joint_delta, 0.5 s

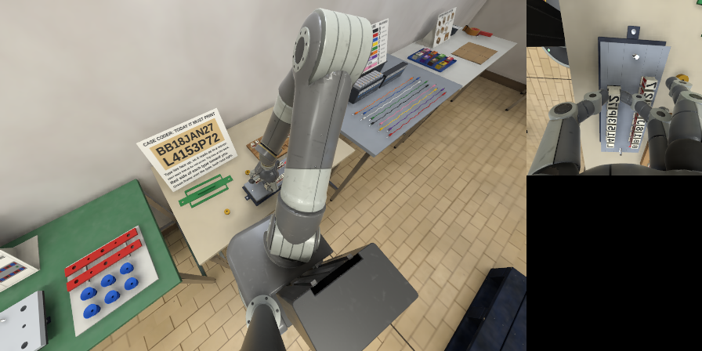R joints 43 27 24 142 -46 18 7, 367 -111 84, 1 0 -100, 99 13 1, 15, tips 0 -20 175, 30 94 176, 0 18 177, -30 95 176. Torso joints 897. Base. Camera -1 122 872, 46 -26 -85, -50 -87 0

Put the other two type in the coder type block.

R470515468498484478528486t500507497i500500500m500487495r500500500
